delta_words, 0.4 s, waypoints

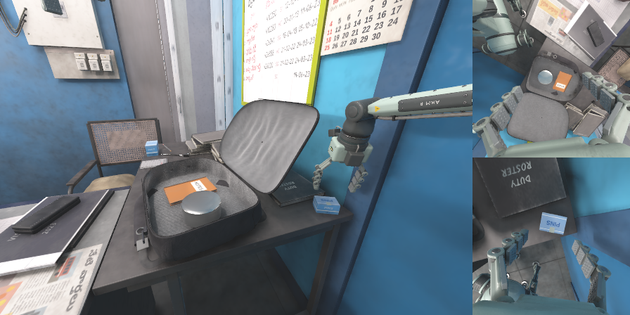R 301 290 473, 4 97 24, 99 0 -15, 92. L -259 -115 352, 0 100 0, -90 0 44, 116. Camera 1162, 0 38 93, 100 0 0

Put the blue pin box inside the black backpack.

R right 4 down 6 away 9 tipaway 1 cw 2 L near 1
